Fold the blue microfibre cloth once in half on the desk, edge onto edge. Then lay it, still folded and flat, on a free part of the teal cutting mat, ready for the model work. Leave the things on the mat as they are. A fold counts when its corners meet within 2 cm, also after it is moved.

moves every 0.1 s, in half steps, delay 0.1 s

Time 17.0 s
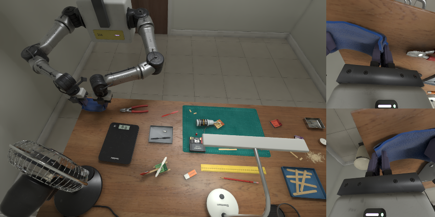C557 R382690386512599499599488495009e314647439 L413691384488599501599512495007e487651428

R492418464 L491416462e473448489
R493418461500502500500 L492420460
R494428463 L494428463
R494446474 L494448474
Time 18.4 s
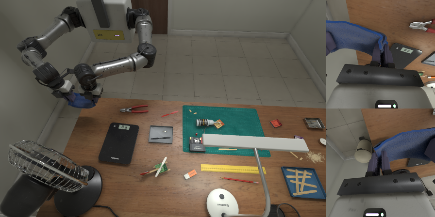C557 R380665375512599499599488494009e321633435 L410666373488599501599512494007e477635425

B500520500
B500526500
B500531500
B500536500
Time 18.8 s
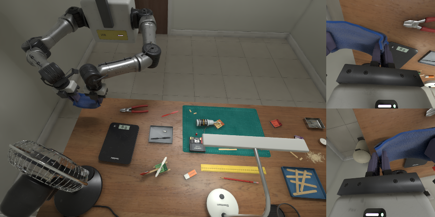C557 R387665374512599499599488494009e328633435 L418666373488599501599512494007e485635424

B500541500
B500545500
B500550501
B500554501
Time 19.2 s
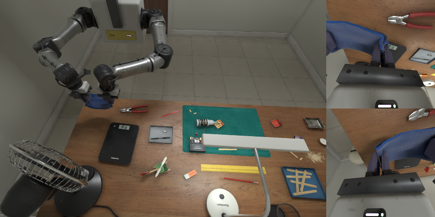C557 R404665373512599499599488494009e345633434 L434666371488599501599512494007e501635423

B500558500
B500562500
B500565500
B500569500
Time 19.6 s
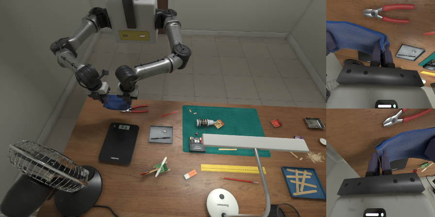C557 R428665372512599499599488494009e369633432 L458666370488599501599512494007e525635422

B500571500
B500573500
B500574501
B501576501
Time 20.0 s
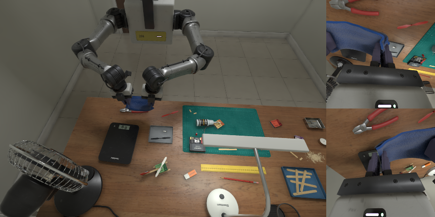C557 R457665370512599499599488494009e398633430 L488666368488599501599512494007e554635420

B501577500
B500578500
B500578500
B500578500
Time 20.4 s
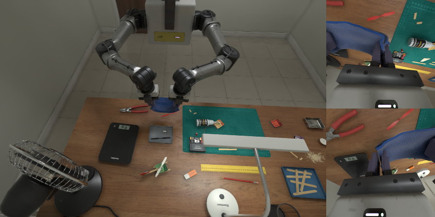C557 R489665367512599499599488494009e430633428 L520666366488599501599512494007e586635418

B500577500
B500576501
R500500500 B501574501
B501572500
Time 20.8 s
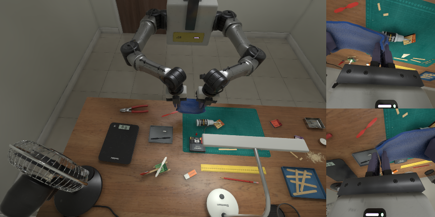C557 R526665365512599499599488494009e470633425 L556666364488599501599512495007e626635415

B500570500
B500568500
B500565500
B500561500
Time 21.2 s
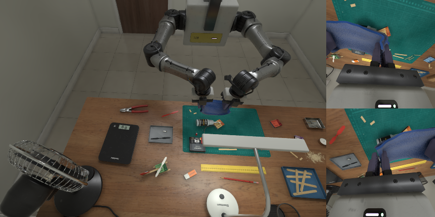C557 R551665364512599499599488494009e492633424 L582666362488599501599512495007e648635414

B501557500
B501553500
B500548500
B500544501
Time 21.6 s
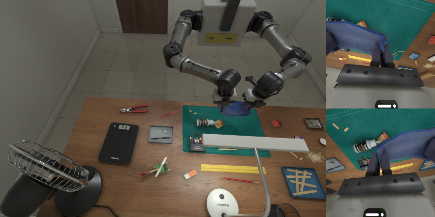C557 R578665362512599499599488494009e521633422 L609666360488599501599512495007e677635412

B500539501
B500534500
B500529500
B500524500
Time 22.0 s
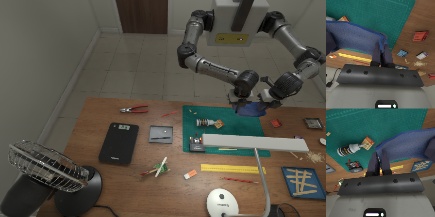C557 R593666361512599499599488494009e532633421 L623666359488599501599512495007e689635412

B500518500
B500512500
B500506500
hold
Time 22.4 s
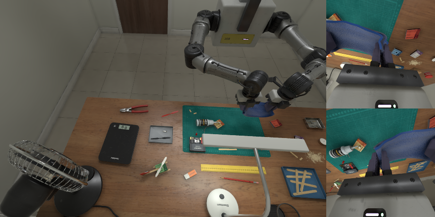C557 R601666360512599499599488494009e541633421 L631666359488599501599512495007e697635411

hold
hold
hold
hold
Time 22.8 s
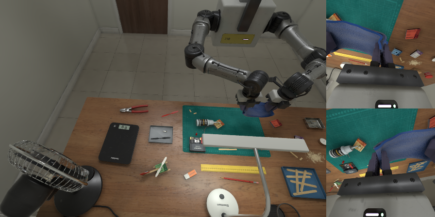C557 R600665360512599499599488494009e541633421 L631666359488599501599512495007e697635411

R500514500 L500514500
R500532500 L500532500
R500558500 L500558500
R503576501 L503574501
